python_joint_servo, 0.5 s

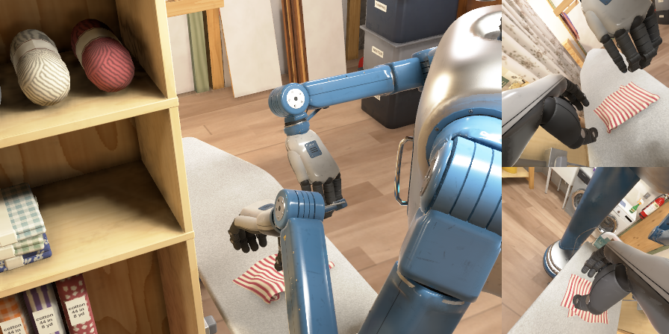R joints 26 59 -43 120 89 -96 -93, 443 -310 1057, 10 -9 -99, -79 60 -13, 60, tips 21 26 177, 30 107 178, 6 107 178, -18 108 173, -39 111 155. L joints 15 21 -54 128 7 -77 26, 493 -80 1054, 10 -8 -99, -79 60 -13, 60, tips 21 -26 176, 30 -107 178, 6 -107 178, -18 -108 173, -39 -111 155. Torso joints 641. Camera 84 985 2028, 32 -78 -54, -93 -36 -5
right.servo_j([0.448, 1.022, -0.745, 2.090, 1.546, -1.673, -1.623])
right.gripper.move(0.060)
right.move_thumb(0.021, 0.026, 0.177)
right.move_index(0.030, 0.107, 0.178)
right.move_middle(0.006, 0.107, 0.178)
right.move_ring(-0.018, 0.108, 0.173)
right.move_little(-0.039, 0.111, 0.155)
left.servo_j([0.259, 0.358, -0.940, 2.234, 0.129, -1.352, 0.455])
left.gripper.move(0.060)
left.move_thumb(0.021, -0.026, 0.176)
left.move_index(0.030, -0.107, 0.178)
left.move_middle(0.006, -0.107, 0.178)
left.move_ring(-0.018, -0.108, 0.173)
left.move_little(-0.039, -0.111, 0.155)
torso.move(0.641)

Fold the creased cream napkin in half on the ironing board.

right.servo_j([0.446, 0.940, -0.796, 1.959, 1.522, -1.680, -1.731])
right.gripper.move(0.045)
right.move_thumb(0.022, 0.039, 0.176)
right.move_index(0.030, 0.101, 0.178)
right.move_middle(0.006, 0.102, 0.178)
right.move_ring(-0.018, 0.103, 0.173)
right.move_little(-0.039, 0.106, 0.155)
left.servo_j([0.291, 0.249, -0.943, 2.048, 0.093, -1.354, 0.487])
left.gripper.move(0.045)
left.move_thumb(0.021, -0.034, 0.176)
left.move_index(0.030, -0.101, 0.178)
left.move_middle(0.006, -0.102, 0.177)
left.move_ring(-0.018, -0.103, 0.173)
left.move_little(-0.039, -0.106, 0.155)
